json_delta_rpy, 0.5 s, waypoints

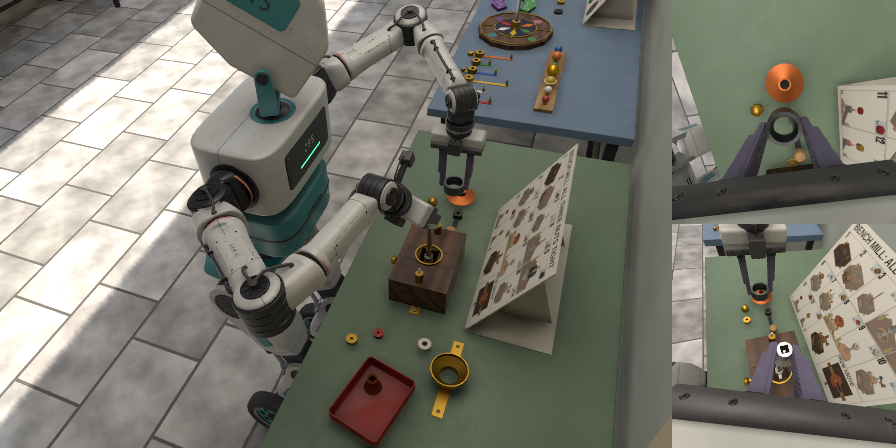R 428 7 221, 23 63 -74, 94 -35 0, 23. L 426 262 108, 0 0 -100, 100 1 0, 54. Base. Camera 650 -856 1093, -33 62 -71, 92 39 -8

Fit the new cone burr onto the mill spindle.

{"right": {"position": {"x": -0.1, "y": -0.2, "z": -65.8}, "rotation": {"roll": 0.1, "pitch": -0.1, "yaw": 0.4}, "grip": 0.09}, "left": {"position": {"x": -0.2, "y": -0.1, "z": 0.9}, "rotation": {"roll": -0.2, "pitch": 0.1, "yaw": 0.5}, "grip": 0.34}}
